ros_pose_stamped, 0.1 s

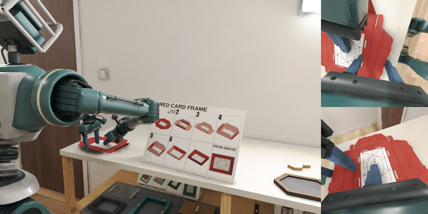R 489 27 817, 3 78 -63, 100 -2 1, 0. L 401 41 833, 9 0 -100, -100 1 -9, 64. Base. Camera -461 -854 1287, 85 48 -21, 50 -87 1
right_pose: {position: {x: 0.4885, y: 0.0271, z: 0.8168}, orientation: {x: -0.643, y: -0.632, z: -0.313, w: 0.298}}
right_gripper: {position: 0.0000}
left_pose: {position: {x: 0.4006, y: 0.0410, z: 0.8332}, orientation: {x: -0.704, y: 0.709, z: -0.033, w: 0.033}}
left_gripper: {position: 0.0638}
base: {forward: 0.0000, left: 0.0000, turn_left: 0.000}

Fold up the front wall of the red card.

right_pose: {position: {x: 0.4862, y: 0.0255, z: 0.8041}, orientation: {x: -0.646, y: -0.636, z: -0.302, w: 0.294}}
left_pose: {position: {x: 0.4124, y: 0.0404, z: 0.8432}, orientation: {x: -0.703, y: 0.708, z: -0.042, w: 0.043}}
left_gripper: {position: 0.0624}
base: {forward: 0.0001, left: -0.0001, turn_left: 0.000}
